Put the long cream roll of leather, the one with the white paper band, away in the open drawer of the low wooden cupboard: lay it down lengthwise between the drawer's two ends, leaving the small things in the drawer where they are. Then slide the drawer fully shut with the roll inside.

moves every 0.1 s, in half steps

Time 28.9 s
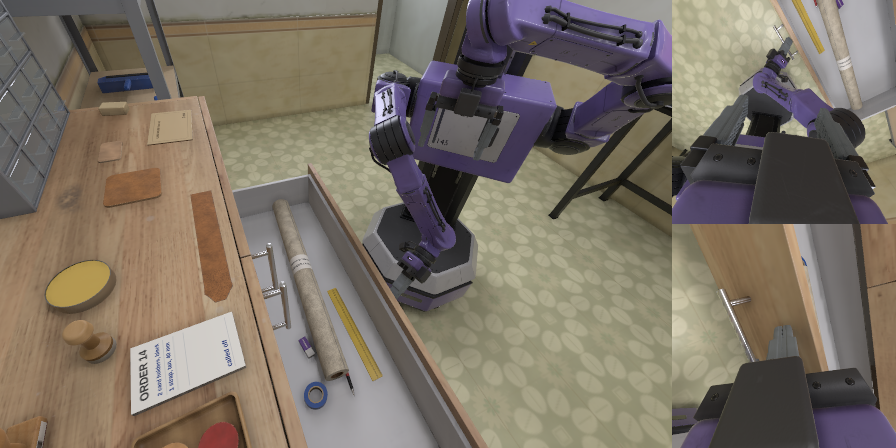C545 R548687366442558443437424486000e534586409 L557573382499600500407499536094e638536390

R468504486
R465504483
R461504482
R459504482
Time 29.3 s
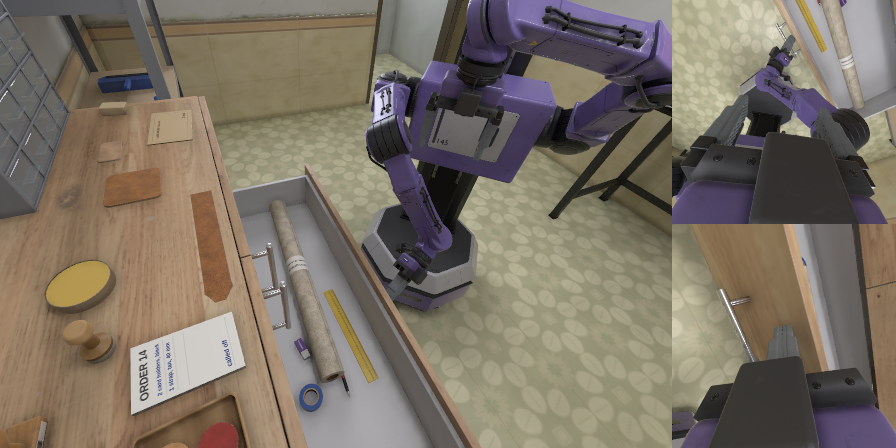C545 R544687365442558443437423486000e532585409 L557573382499600500407499536094e638536390

R457504482
R457504482
R455504481 L498500500
R453504479
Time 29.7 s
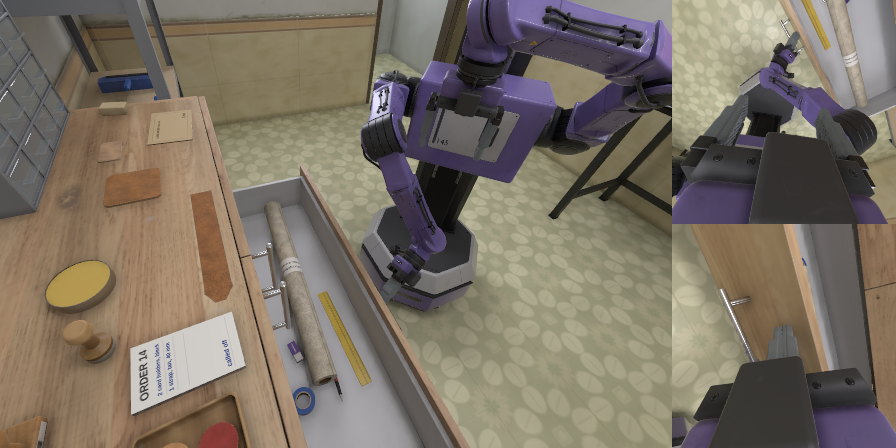C545 R539687363442558443437423486000e529585410 L557573382499600500407499536094e638536390

R453504479
R453504479
R455504479
R457504480
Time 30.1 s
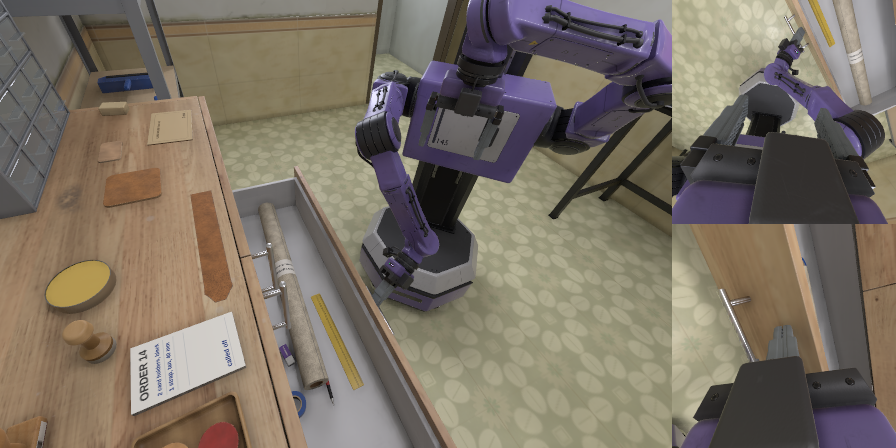C545 R534687360442558443437423486000e525584411 L557573382499600500407499536094e638536390

R457504480
R459504480
R461502480
R465502483
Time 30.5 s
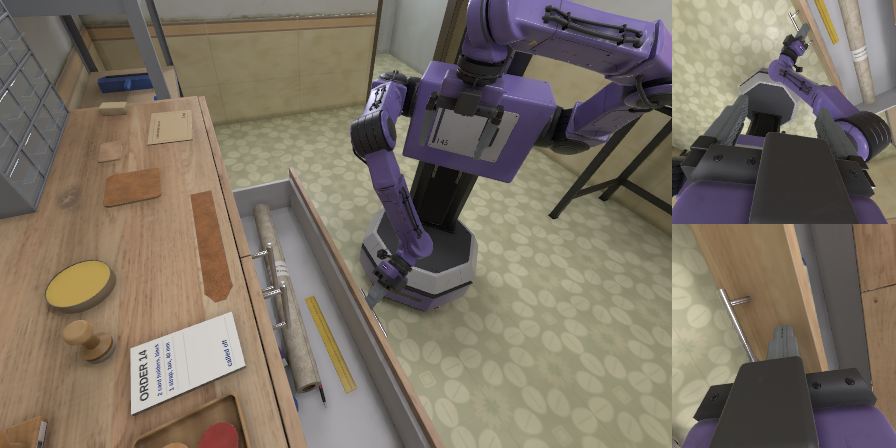C545 R529687358442558443437423486000e523584411 L557573382499600500407499536094e638536390

R467502483
R468502486
R470502486
R474502487
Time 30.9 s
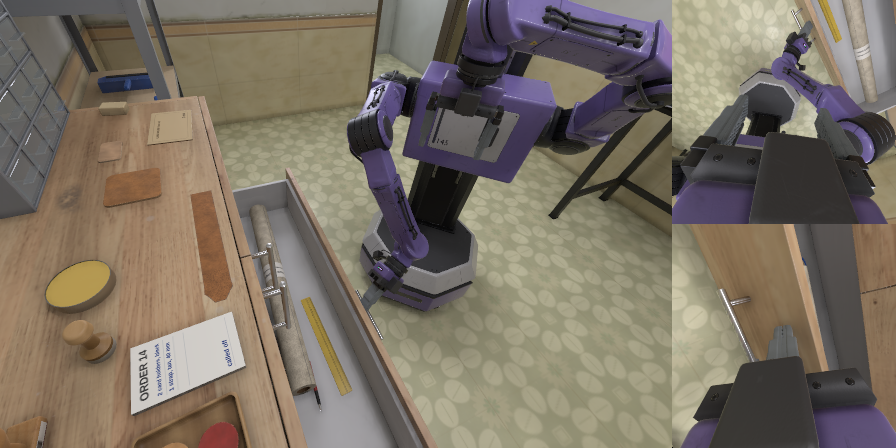C545 R526687357442558443437423486000e521584412 L557573382499600500407499536094e638536390

R476500489
hold
hold
hold
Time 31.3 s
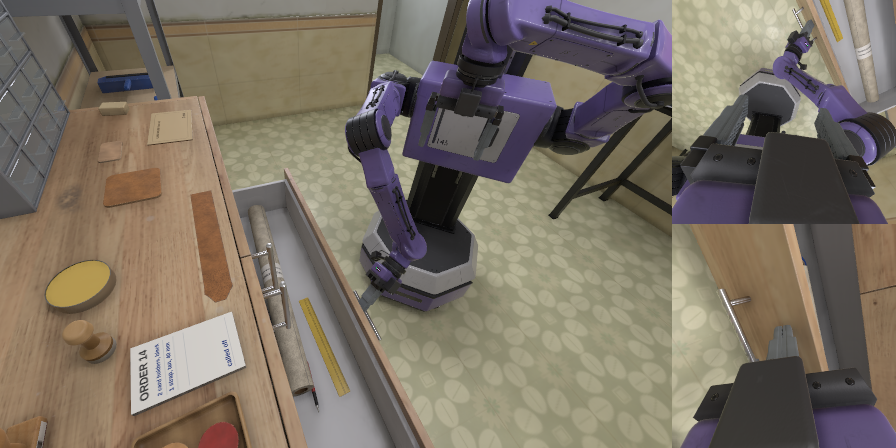C545 R525687356442558443437424486000e520584412 L557573382499600500407499536094e638536390

hold
R481502490
R478502490
R474502489
R472502488
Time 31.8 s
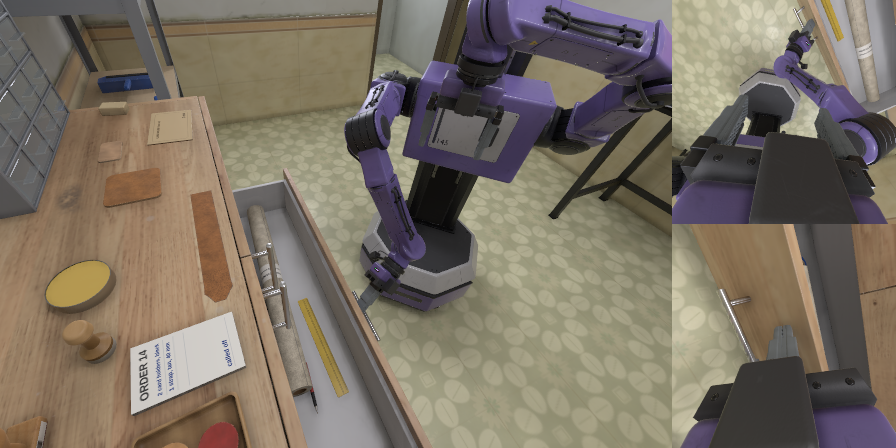C545 R524687356442558443437424486000e520584412 L557573382499600500407499536094e638536390

R470502486
R467502483
R463502483
R457502480
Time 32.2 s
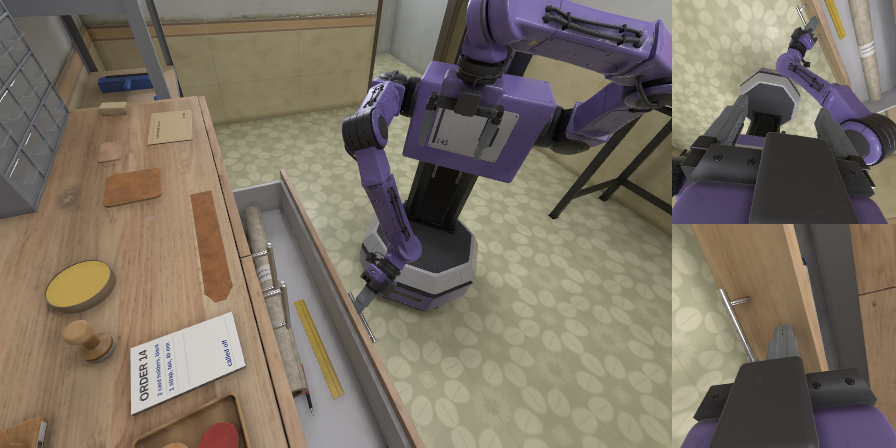C545 R520687354442558443437424486000e518584413 L557573382499600500407499536094e638536390

R453502479
R450500476
R448500476
R446500473
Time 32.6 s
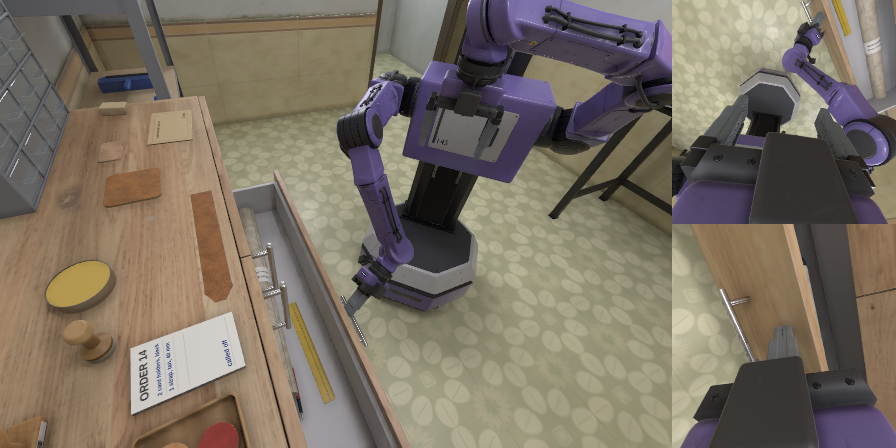C545 R514687351442558443437424486000e515584414 L557573382499600500407499536094e638536390

R444500473
R444500473
R444500473
R444500471
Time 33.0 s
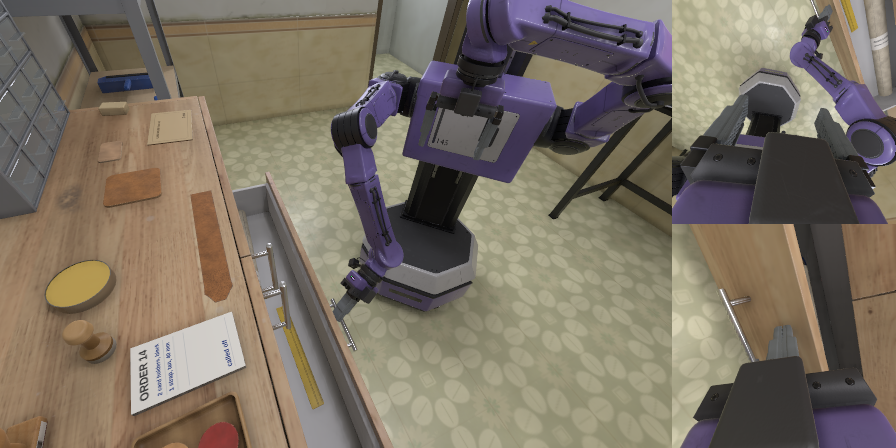C545 R506687348442558444437424486000e512584415 L557573382499600500407499536094e638536390

R444500471
R444500471
R444500471
R444500473
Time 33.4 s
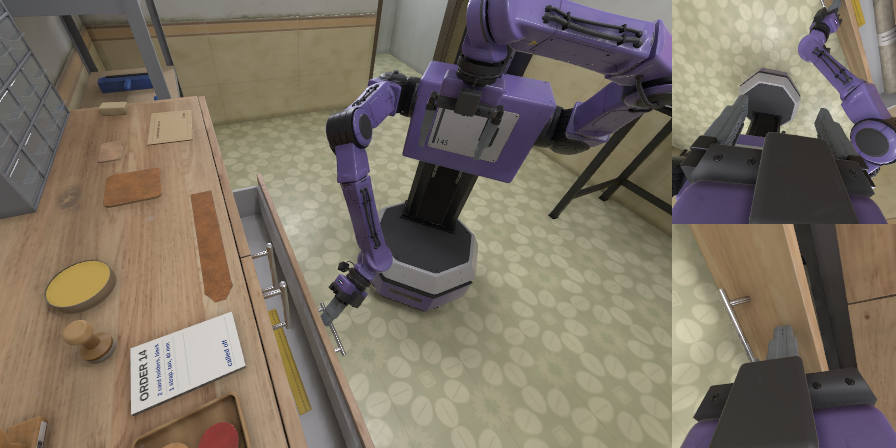C545 R499687344441558444437424486000e509585416 L557573382499600500407499536094e638536390

R444502473
R446502473
R446502473
R446500473
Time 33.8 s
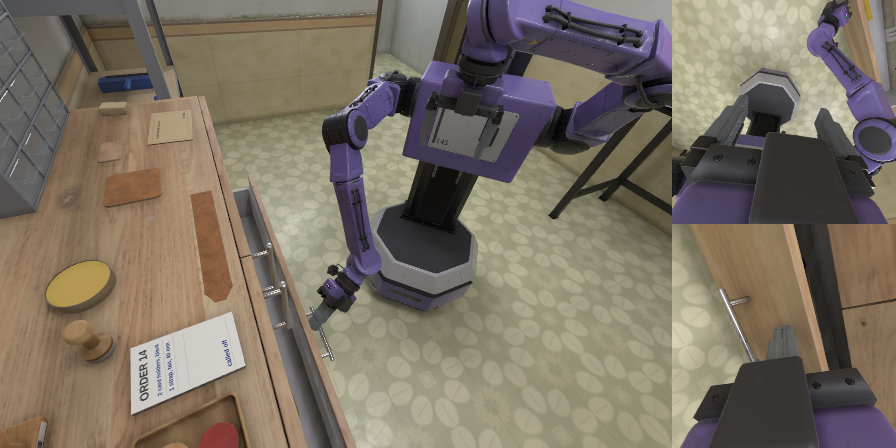C545 R491687341441558444437423486000e507587418 L557573382499600500407499536094e638536390

R446500473
R446500475
R448500476
R452500477
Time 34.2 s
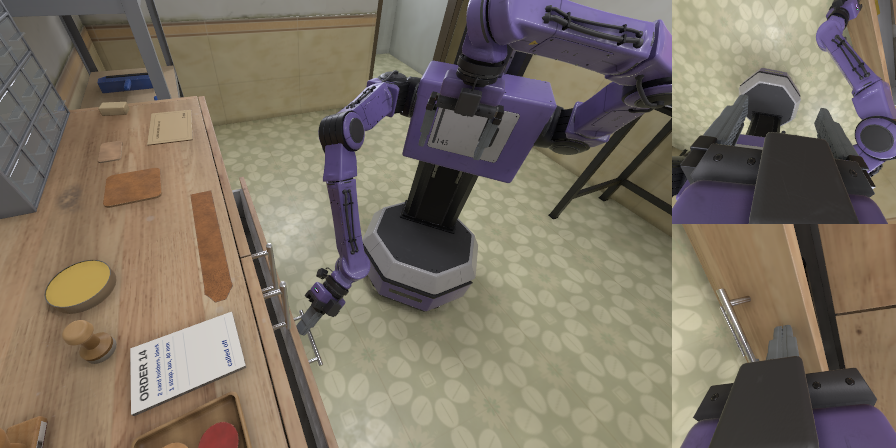C545 R483687338441558444437423486000e505588419 L557573382499600500407499536094e638536390

R455500477
R457500480e489520506
R459500480
R461500480
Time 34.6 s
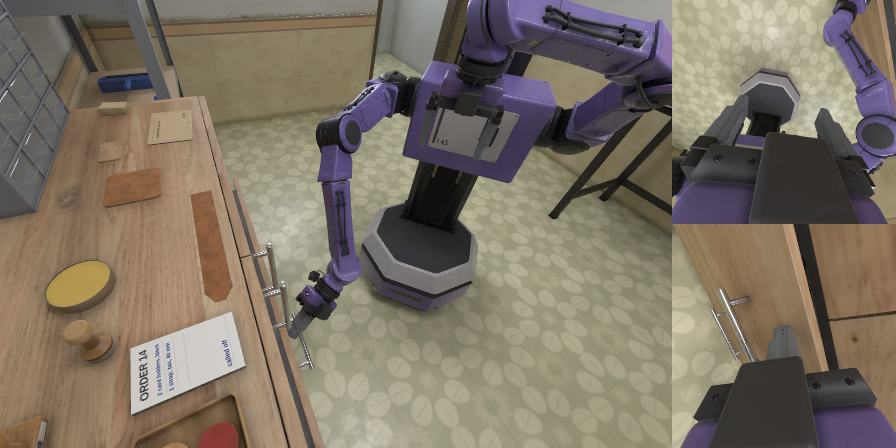C545 R478687335441558444437423486000e503591420 L557573382499600500407499536094e638536390

R463500483
R467500483
R472500487
R474500489
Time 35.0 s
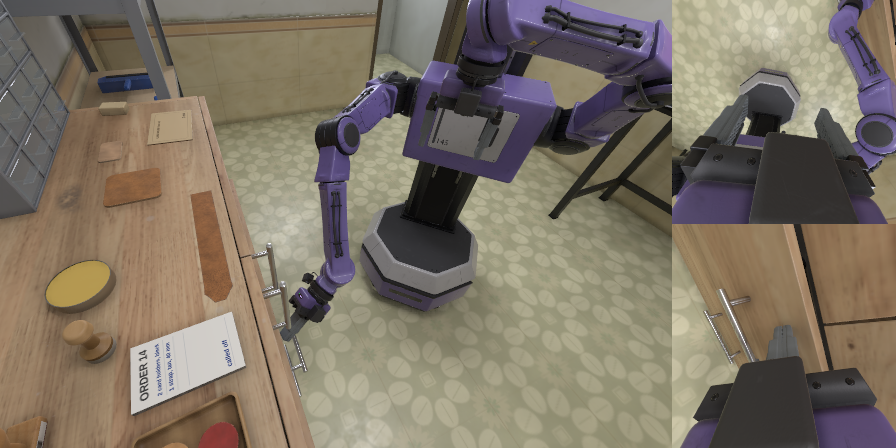C545 R474687334441558444437423486000e503592420 L557573382499600500407499536094e638536390

R476500489
R476500489
hold
R483500491
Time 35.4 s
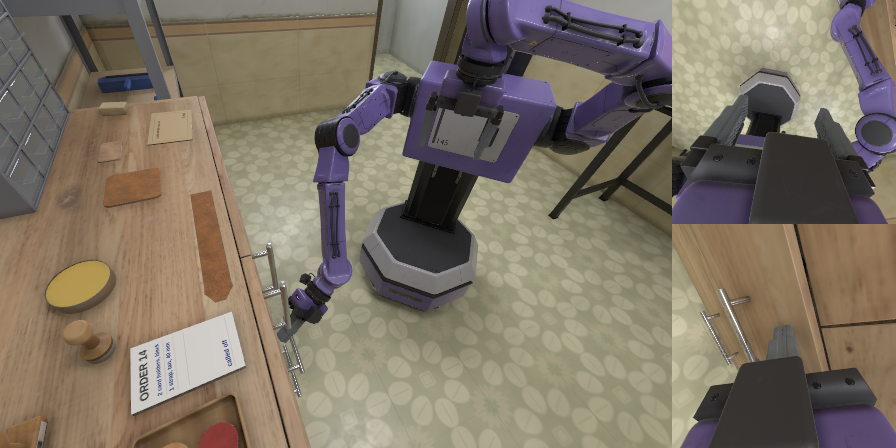C545 R473687333442558444437424486000e503593420 L557573382499600500407499536094e638536390

hold
R487500493
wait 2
R485500493
R483500493
R481500492
R480500490
R478500490
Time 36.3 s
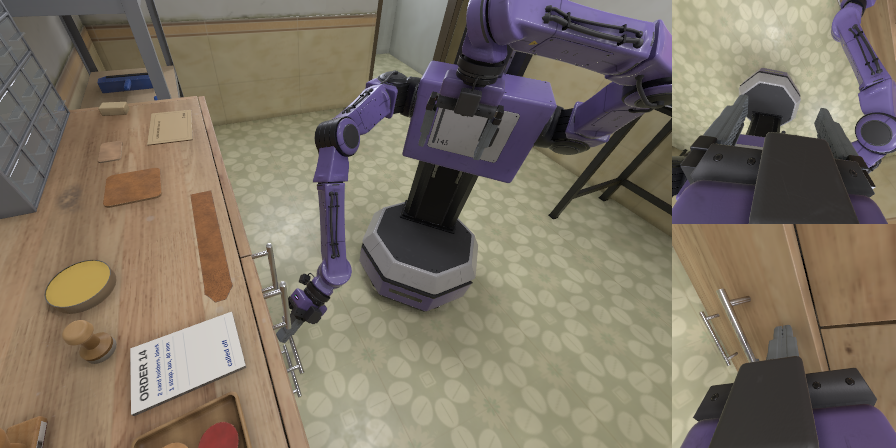C545 R472687333442558444437423486000e503593421 L557573382499600500407499536094e638536390

R478500490
R480500490
R481500490
R481500492
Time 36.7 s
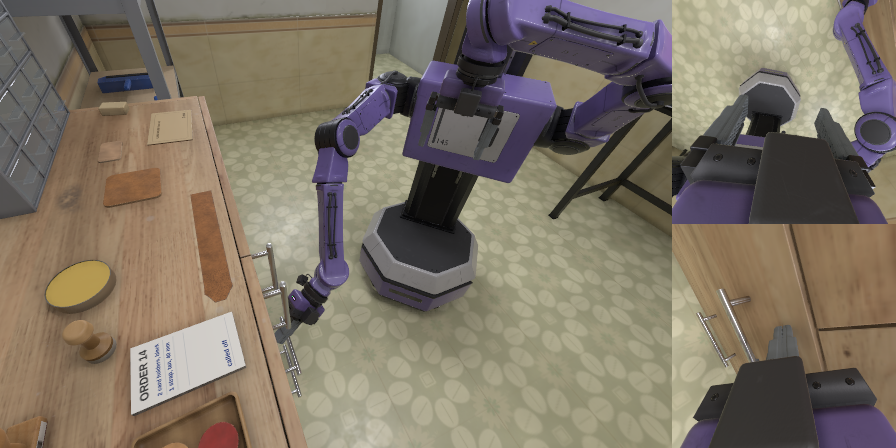C545 R471687332442558444437423486000e503594421 L557573382499600500407499536094e638536390

R481500492
R481500492
R481500490
R481500490
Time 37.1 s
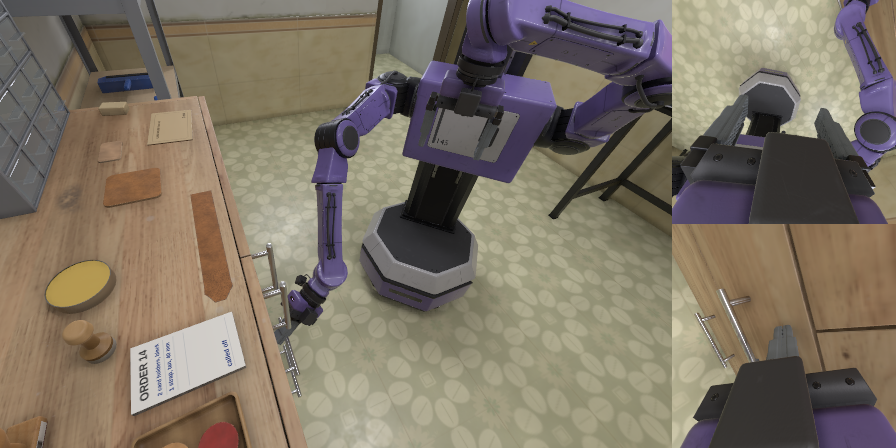C545 R470687332442558444437423486000e503594421 L557573382499600500407499536094e638536390

hold
R481500492
R480500490
R478500490
R476500489
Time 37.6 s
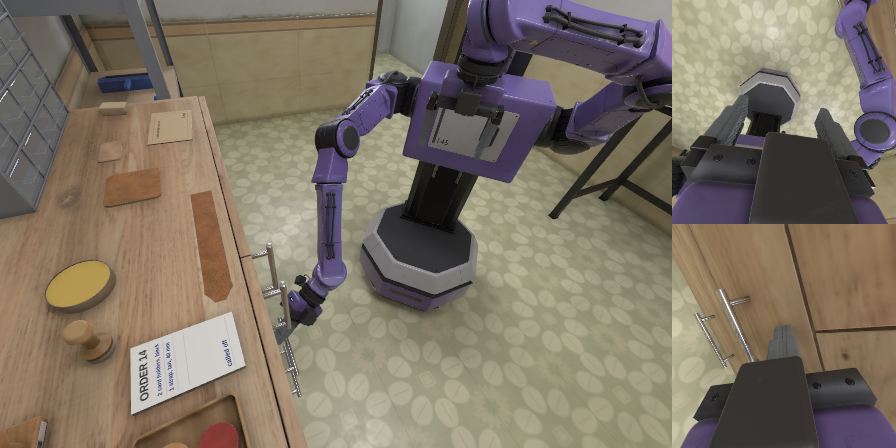C545 R469687332442559444437424486000e503595421 L557573382499600500407499536094e638536390

R474502489
hold
R498502500
hold
R498502498
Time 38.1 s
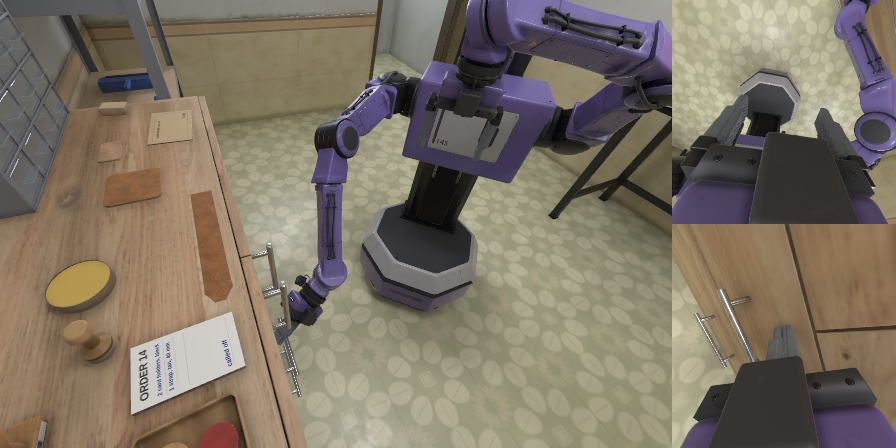C545 R470687332441558444437423487001e503594421 L556573382500600500407500536094e638536390

R496502497500500500500
hold
hold
R502498502498498502500
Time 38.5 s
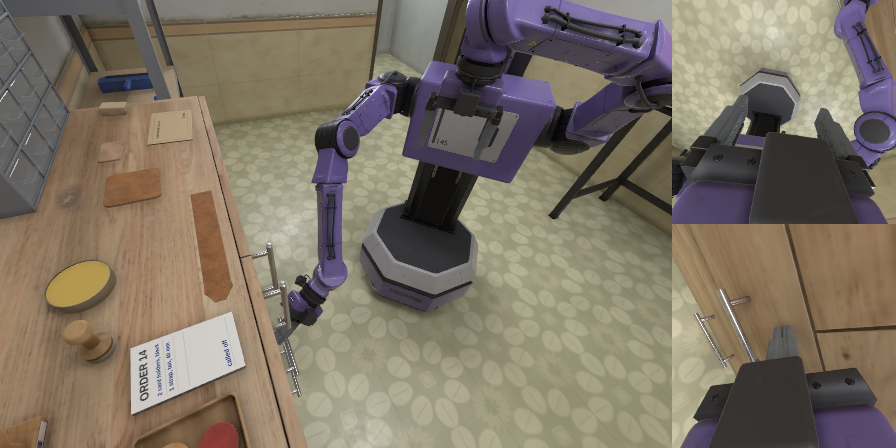C545 R470687332441558444437423487001e503594420 L556573382499600500407500536094e638536390

R507494507
R519488518
R530482524
R543480533
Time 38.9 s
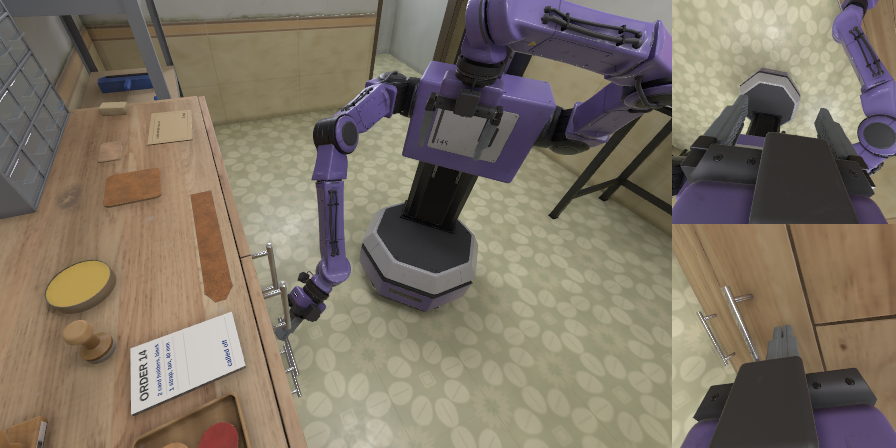C545 R472685334441557443438423487001e502590421 L556573382499600500407500536094e638536390

R549478540500500500518
R557472545
R562468548500502500540e499448506
R564468551500502500528
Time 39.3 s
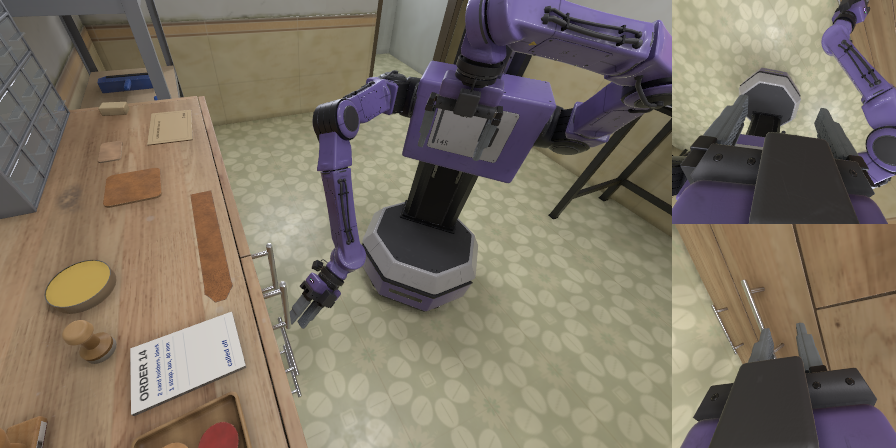C545 R483680342441557442438423487043e502581421 L556573382500600500407500536094e638536390

R563472553502502500532
R560472548502500500500
R557472545500500500519
R549476540500500500500
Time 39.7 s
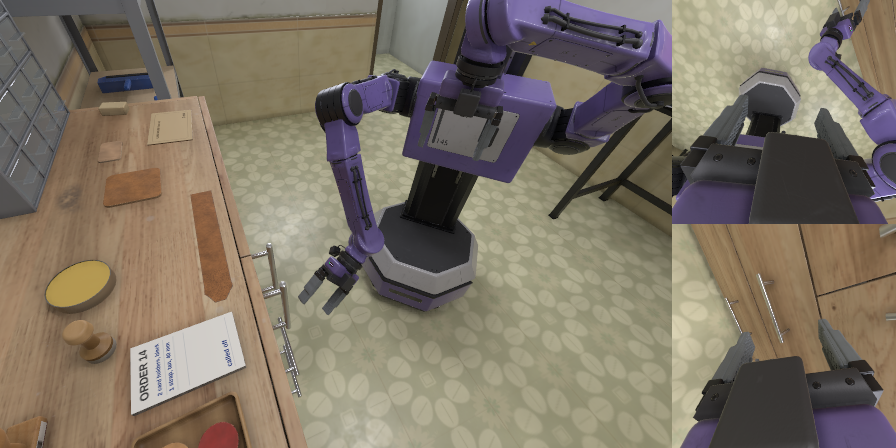C545 R494675351441557443438423487094e503573422 L556573382500600500407500536094e638536390

R541480532
R530486522
R520492514
hold
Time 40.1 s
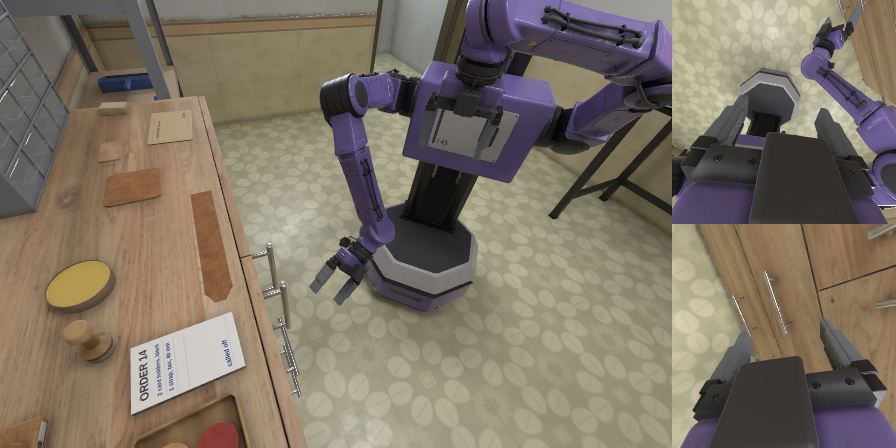C545 R500672356441557443438423487094e505569422 L556573382500600500407500536094e638536390

hold
hold
hold
hold
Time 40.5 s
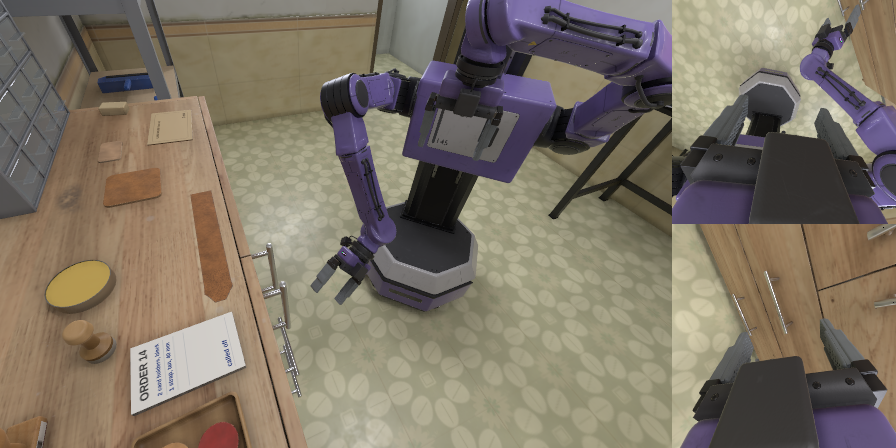C545 R500672356441557443438423487094e506569421 L556573382499600500407500536094e638536390

hold
hold
hold
hold
